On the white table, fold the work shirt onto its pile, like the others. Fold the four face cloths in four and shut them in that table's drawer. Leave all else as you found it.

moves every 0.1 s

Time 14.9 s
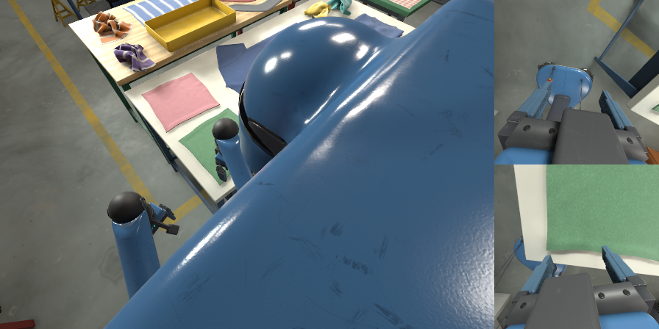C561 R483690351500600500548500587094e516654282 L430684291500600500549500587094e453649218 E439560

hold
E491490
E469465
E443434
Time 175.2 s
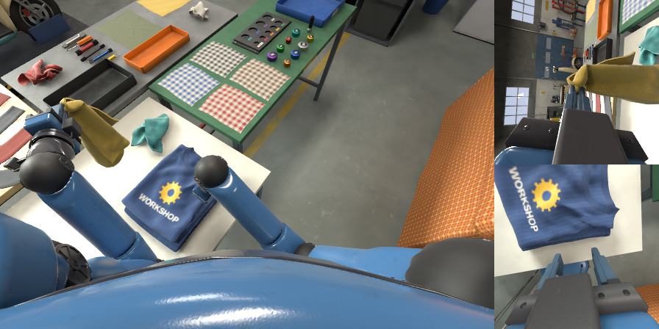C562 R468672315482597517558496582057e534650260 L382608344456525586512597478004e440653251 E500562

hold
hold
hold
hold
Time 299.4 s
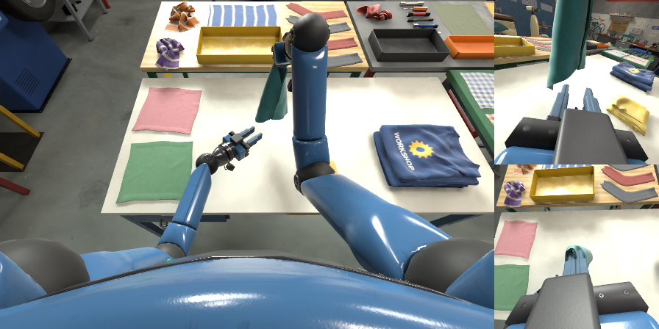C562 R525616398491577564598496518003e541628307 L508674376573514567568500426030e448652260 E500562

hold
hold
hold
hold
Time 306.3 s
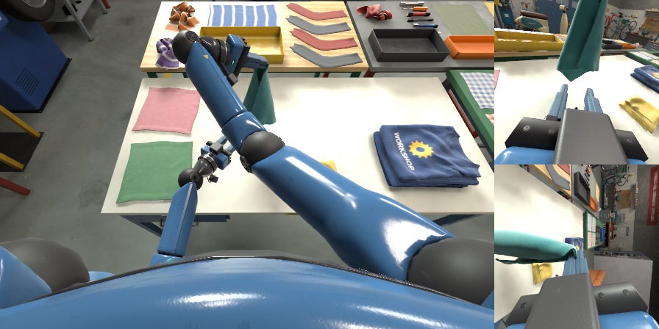C562 R511614396583544535540410516003e507605311 L486670367553521582584500446034e444653240 E500562

hold
hold
hold
hold
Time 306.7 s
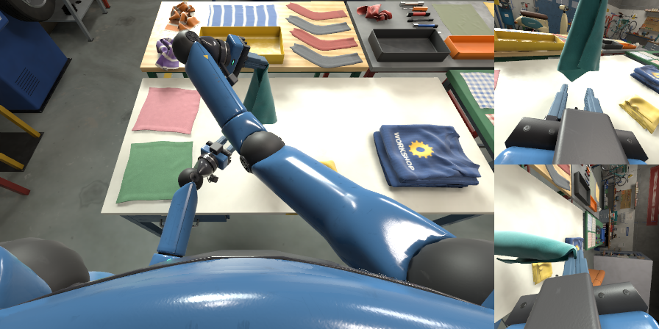C562 R511614396583544535540410516003e507605311 L486670367553521582584500446034e444653240 E500562

hold
R501499499500497500500 L501500498
R503499498500494500500 L501499496
R504499497500492500500 L502499493501502500500
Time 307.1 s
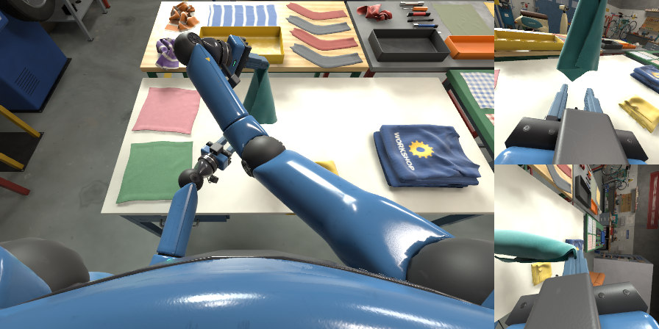C562 R511614395582544537540410518003e508609309 L487671367553521582584500446034e444653239 E500562

R505499496500489499500 L504499492501503499503
R505500496500488499500 L504498492
R505500496500488499500 L504498492501502500500
R505499496500488499500 L505499492501502500500
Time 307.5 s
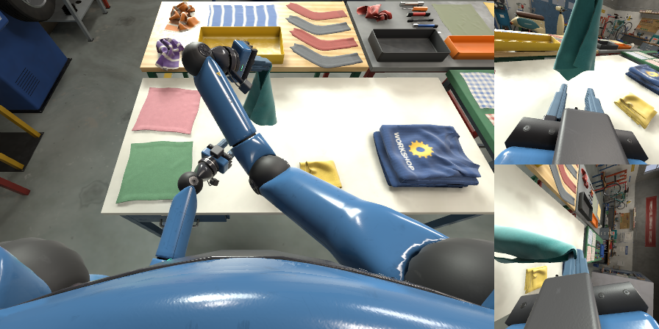C562 R514614394573544552536410525003e512620303 L488670363556520581582500443037e444653237 E500562

R505499496500488500500 L505499493500502500494
R504499496500488500500 L505499493500503500500
R504499496500488499500 L505499493501503499500
R504499495500488499500 L505499494501502499504
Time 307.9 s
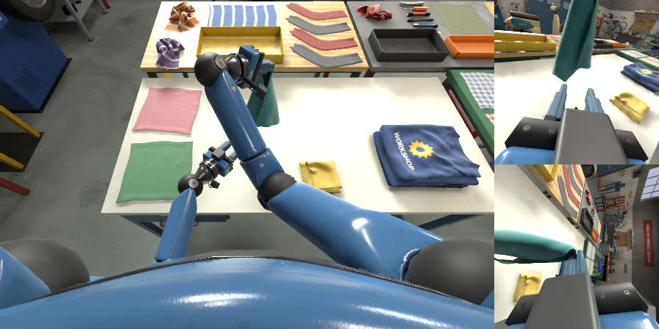C562 R515613392564544563531410531003e518628297 L490670360559519579580500440037e443653235 E500562

R504500495500488500500 L505499494501502500500
R503500495500488500500 L506499494501502500500
R503499495500488500500 L506499494500502499500
R503499495500488500500 L506499494500502499500
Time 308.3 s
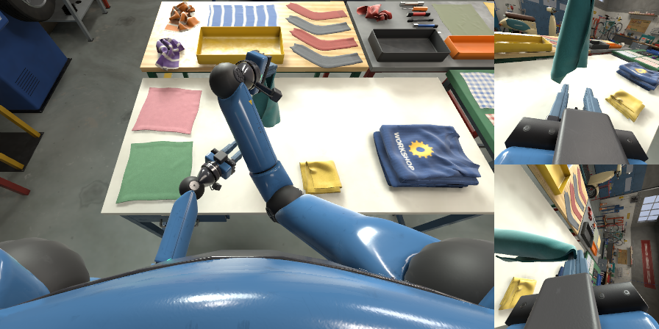C562 R517613390549544575524410537003e523635291 L493669358562518577578500437031e443653234 E500562

R503499495500488500500 L507499494501502500500
R502500495500488500500 L507498495501502500503
R502500495500488500500 L506498496
R502499495500488499500 L507499495500501499495
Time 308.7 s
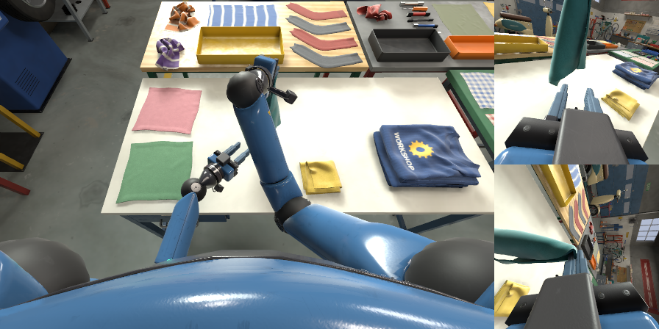C562 R518613388534544583516410541003e529640287 L496669355564517575576500436034e442652233 E500562

R503499494500488499500 L508499495501502499494
R503500494500488500500 L508499495501502500500
R502500494500488500500 L509499496500502500500
R501499494500488500500 L509499496
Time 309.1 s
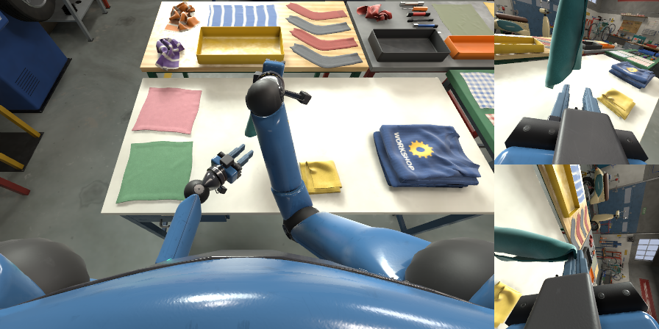C562 R519613385518544588508410543003e534643282 L500669353566516574575500433028e442652233 E500562

R501500493500488500500 L509499496501502499500
R502499493500488500500 L509499496
R501499493500488500500 L510499496500501500500
R501499493500488500500 L510499496500502500503
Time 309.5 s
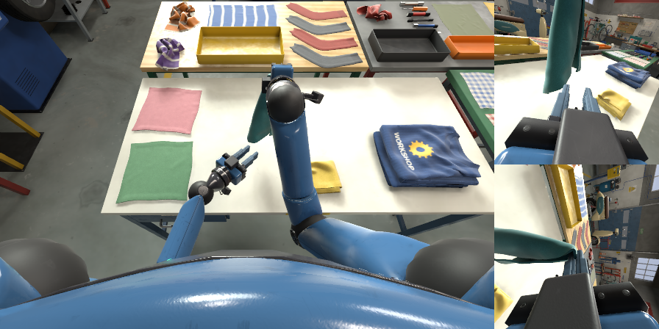C562 R520613382501544590500410544003e539646279 L504668352567515572573500432028e441652233 E500562

R501500493500488500500 L510499497501502499500
R501500494500490500500 L508499498
R501500496500493500500 L506499499500501500500
R500499498 L503499499500501500503
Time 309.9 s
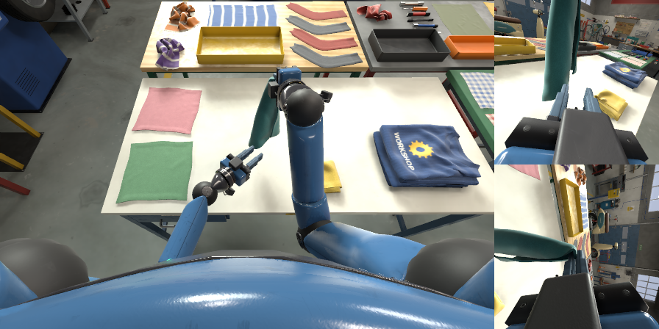C562 R520613380488544589494410543003e543647277 L508668351569514571572500430031e441652234 E500562

R499499499500499500500 L501500500500500500495
L500500500
hold
hold
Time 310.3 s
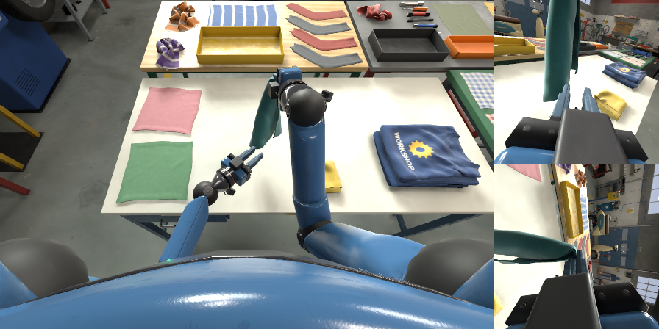C562 R520613379487544589493410543003e543647277 L508668351569514571572500430026e441652234 E500562

hold
hold
hold
hold
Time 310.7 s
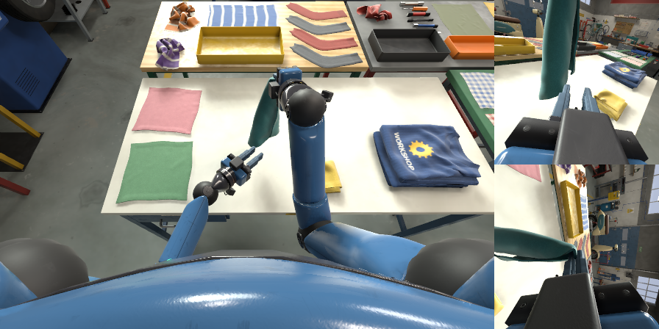C562 R520613379487544589493410543003e543647277 L508668351569514571572500430026e441652234 E500562

hold
hold
hold
hold
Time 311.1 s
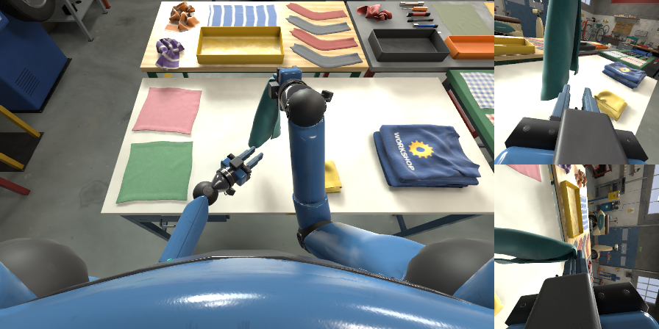C562 R520613379487544589493410543003e543647277 L508668351569514571572500430026e441652234 E500562

hold
hold
hold
hold
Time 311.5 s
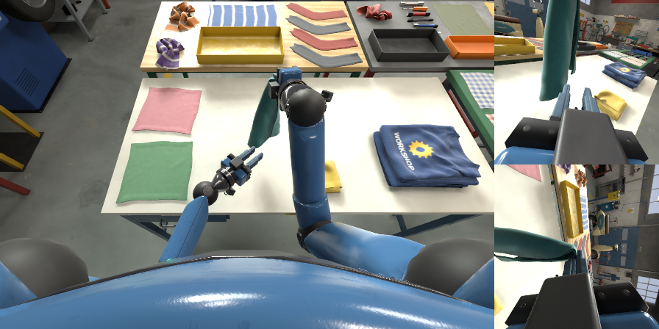C562 R520613379487544589493410543003e543647277 L508668351569514571572500430026e441652234 E500562

hold
hold
hold
hold
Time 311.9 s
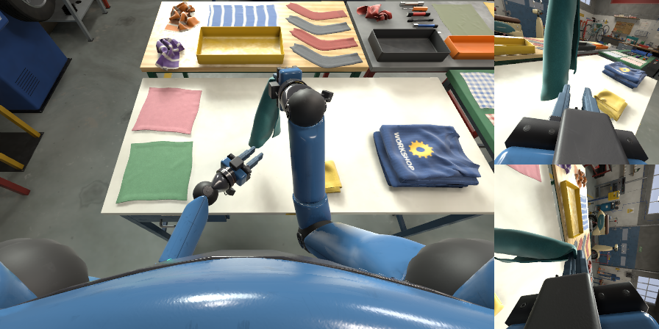C562 R520613379487544589493410543003e543647277 L508668351569514571572500430026e441652234 E500562

hold
hold
hold
hold
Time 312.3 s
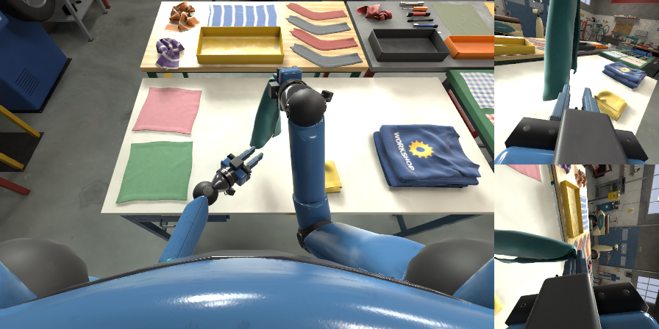C562 R520613379487544589493410543003e543647277 L508668351569514571572500430026e441652234 E500562

hold
hold
hold
hold
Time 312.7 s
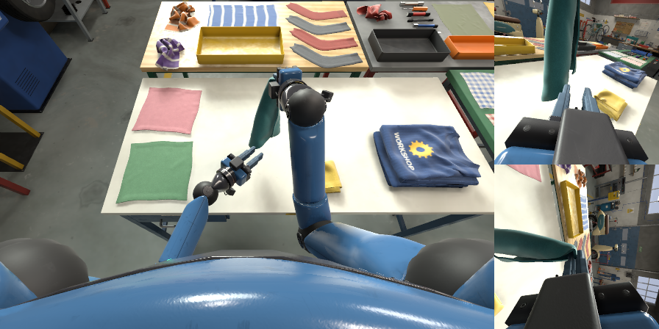C562 R520613379487544589493410543003e543647277 L508668351569514571572500430026e441652234 E500562

hold
hold
hold
hold
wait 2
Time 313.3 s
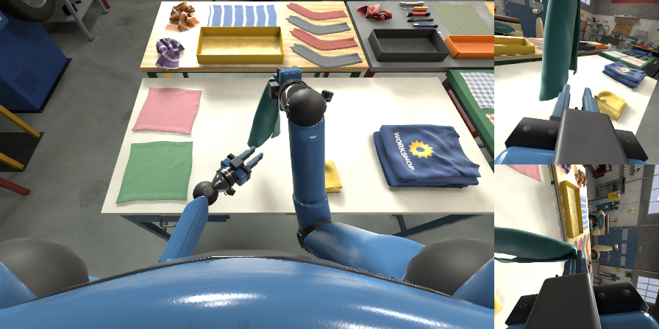C562 R520613379487544589493410543003e543647277 L508668351569514571572500430026e441652234 E500562

L503499501
L506497502501498499500
L509496504501496499500
L512497505501496500500
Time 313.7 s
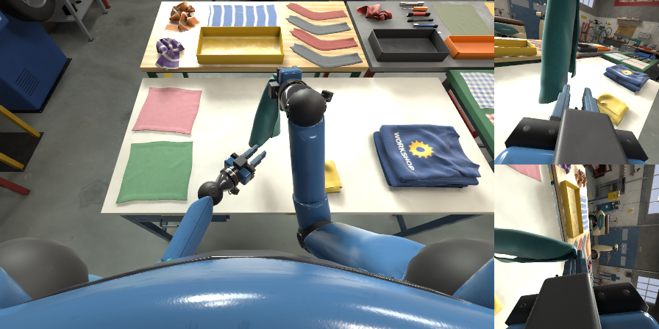C562 R520613379487544589493410543003e543647277 L511667352566512574574500433026e441653235 E500562

L512497506501496499500
L511498507501495499500
L510498508501496499500
L509499509500497499500
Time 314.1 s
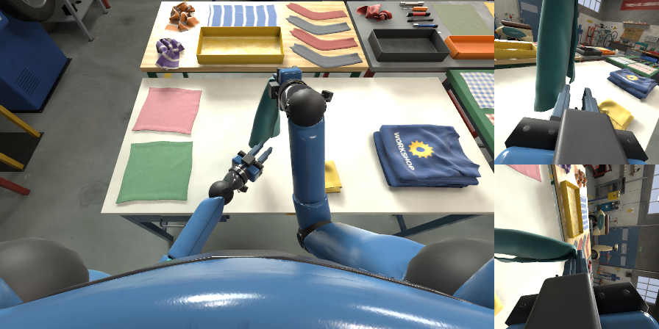C562 R520613379487544589493410543003e543647277 L516666355562511578578500438026e442653239 E500562

L509500509500498500500
L509499510
L507501511
L506501512
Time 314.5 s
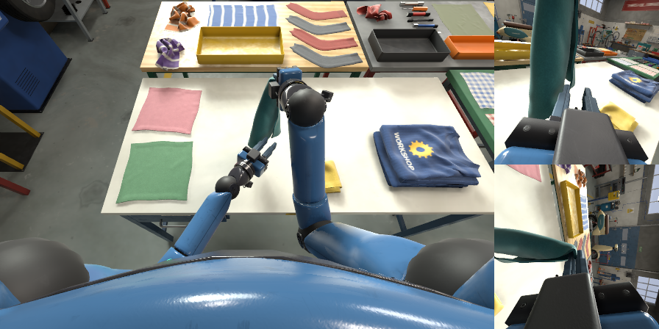C562 R520613379487544589493410543003e543647277 L520666360561510579579500439026e444653244 E500562

L504502510
L503501508
L501501504
L500500501
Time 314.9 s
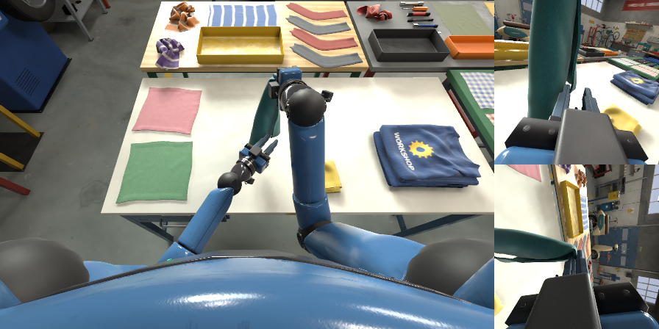C562 R520613379487544589493410543003e543647276 L521667363561510579579500439026e446653247 E500562

hold
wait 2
L499500502
L499500505
L501500507
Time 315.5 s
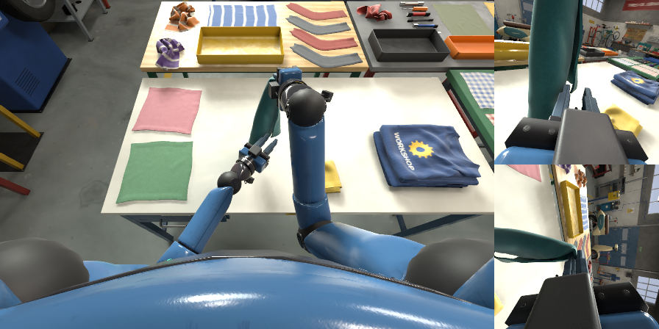C562 R520613379487544589493410543003e543647277 L521667364561510579579500439026e447653248 E500562

L502501508
L504501508
L506501508
L508501507
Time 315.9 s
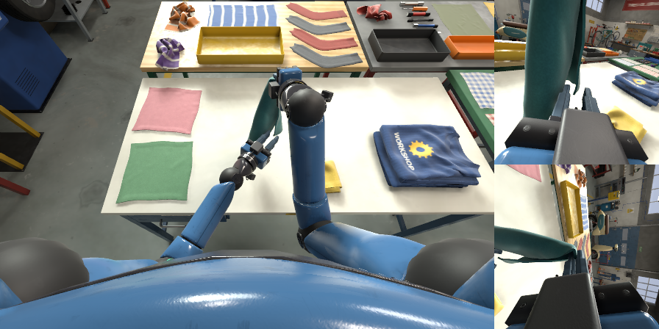C562 R520613379487544589493410543003e543647277 L522667368561510579579500439026e449653252 E500562

L508501506
L506500505
L504500503
L502500501
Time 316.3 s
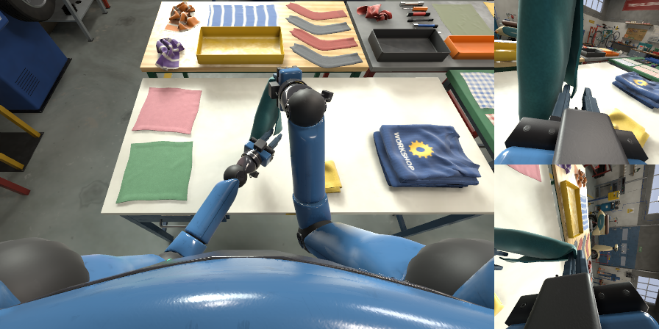C562 R520613379487544589493410543003e543647277 L525668370561510579579500439026e450652255 E500562

hold
hold
hold
hold
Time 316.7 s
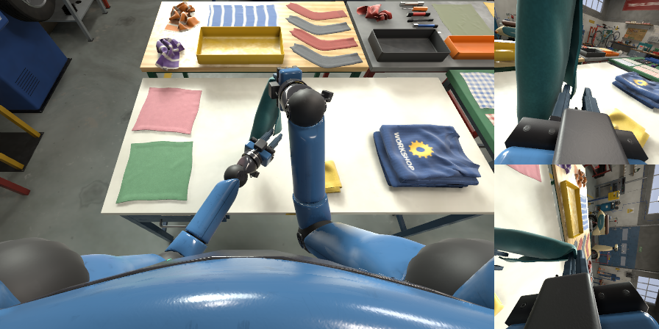C562 R520613379487544589493410543003e543647277 L525668370561510579579500439026e451652255 E500562

hold
hold
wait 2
L501500501
L503500503
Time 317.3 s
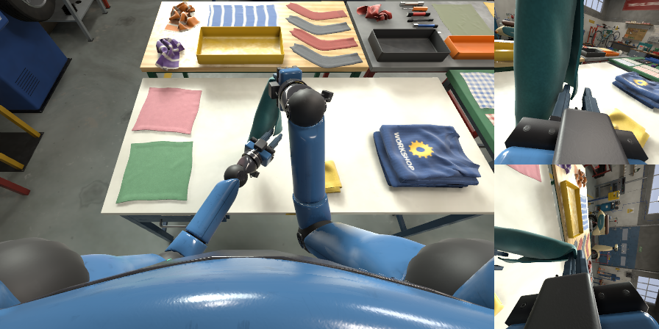C562 R520613379487544589493410543003e543647277 L525668371561510579579500439026e451652255 E500562

L505500503
L506501503500499500497
L507501502
L507499502500500500496
